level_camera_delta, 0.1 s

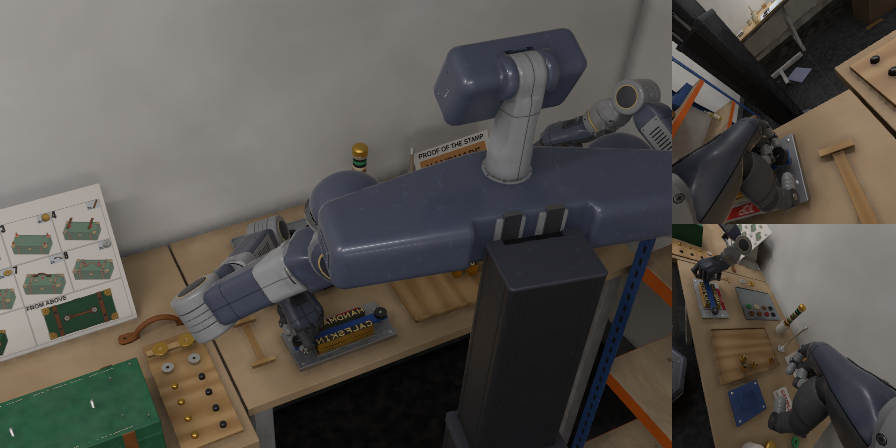R 443 1041 1339, 0 100 0, -90 0 43, 20, tips 17 22 106, 17 71 107, 6 44 75, -10 40 66, -22 39 60. L -77 1320 1128, -1 100 0, -58 0 82, 22, tips 16 -22 107, 16 -74 108, 6 -43 74, -10 -41 65, -21 -40 59. Base. Camera 2147, 0 66 75, 100 0 0

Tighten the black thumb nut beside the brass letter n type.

R499500501500500500501t500501500m500500500r500500501l500500500 L497500491500500500499t500500500i500504500m500500499r500500500l500500500 B500500500
